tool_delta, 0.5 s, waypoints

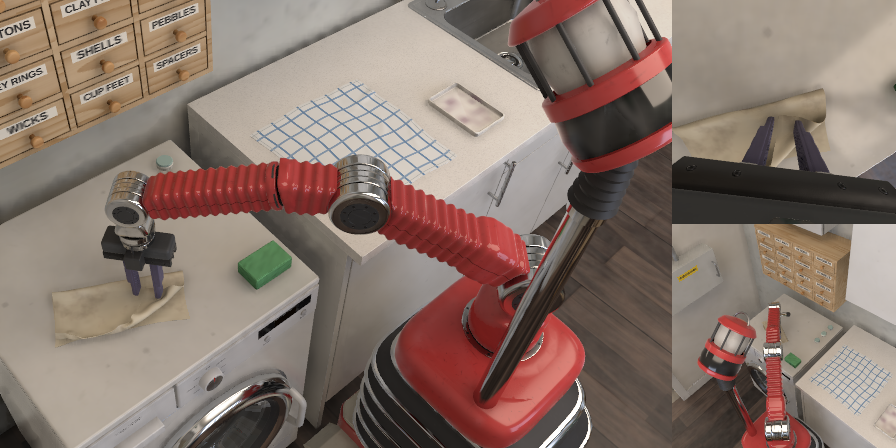R -263 1249 863, 1 100 0, 99 -1 -10, 34. Camera 2120, 8 76 65, 100 -10 0

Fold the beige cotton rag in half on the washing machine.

R500500509
